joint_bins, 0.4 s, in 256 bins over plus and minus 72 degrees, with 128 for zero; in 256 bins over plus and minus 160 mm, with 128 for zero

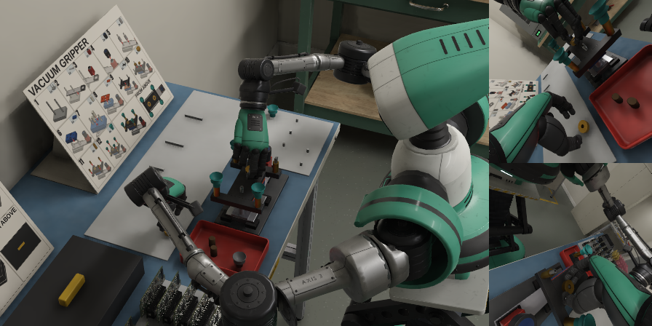R joints 87 39 -64 106 108 -80 -55, 438 -19 109, 15 7 -99, -45 89 -1, 20, tips 15 32 124, 24 66 125, 6 67 125, -10 40 64, -21 39 57. L joints 92 50 -78 87 111 -67 -61, 571 146 54, 16 -1 -99, 0 100 -1, 40, tips 15 -20 125, 24 -74 126, 6 -74 125, -10 -40 66, -21 -39 60. Torso joints 190. Base. Camera 28 1088 1169, 27 -70 -66, -93 -37 0

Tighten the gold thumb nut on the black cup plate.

137 137 118 158 77 141 232 13 128 126 129 128 128 128 127 128 129 128 128 126 128 128 126 128 128 128 128 128 128 128 105 128 128 128 128 128 128 128 128 128 128 128 128 128 128 128 128 128 128 128
